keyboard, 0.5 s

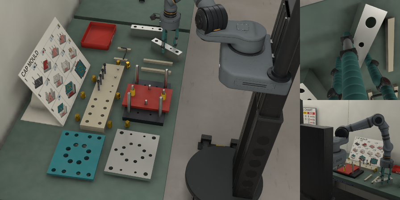R 140 1267 1700, 0 100 0, 33 0 -94, 52. Base. Camera 1304, 3 70 72, 100 -4 0

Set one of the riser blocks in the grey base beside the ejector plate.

> r16 x9
